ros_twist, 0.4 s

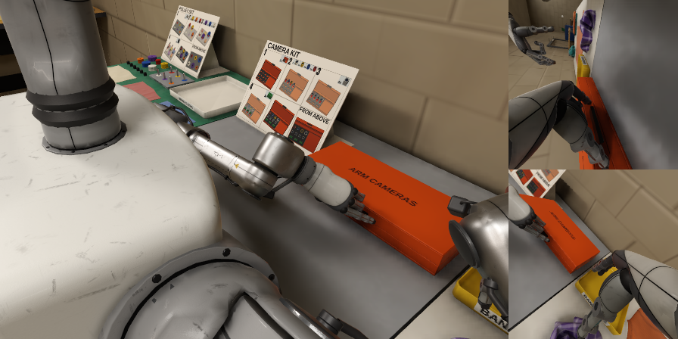R 514 -202 166, 0 0 -100, 92 40 0, 104, tips 9 -10 133, 26 111 135, 7 113 136, -11 43 71. L 562 97 50, 72 3 -69, -9 99 -5, 72, tips 9 10 133, 16 -110 135, 7 -47 80, -11 -43 71. Base. Camera 29 -309 585, 45 69 -56, 84 -55 0

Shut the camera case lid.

right_twist: {linear: {x: 0.000, y: 0.000, z: 0.000}, angular: {x: 0.00, y: 0.00, z: 0.00}}
right_gripper: {position: 0.104}
right_thumb: {thumb_x: 0.000, thumb_y: 0.000, thumb_z: 0.000}
right_index: {index_x: 0.000, index_y: 0.000, index_z: 0.000}
right_middle: {middle_x: 0.000, middle_y: 0.000, middle_z: 0.000}
right_ring: {ring_x: 0.000, ring_y: 0.000, ring_z: 0.000}
left_twist: {linear: {x: -0.062, y: 0.006, z: 0.054}, angular: {x: -0.01, y: 0.06, z: 0.02}}
left_gripper: {position: 0.073}
left_thumb: {thumb_x: 0.000, thumb_y: 0.000, thumb_z: 0.000}
left_index: {index_x: 0.000, index_y: 0.000, index_z: 0.000}
left_middle: {middle_x: 0.000, middle_y: 0.000, middle_z: 0.000}
left_ring: {ring_x: 0.000, ring_y: 0.000, ring_z: 0.000}
cmd_vel: {linear: {x: 0.000, y: 0.000}, angular: {z: 0.000}}
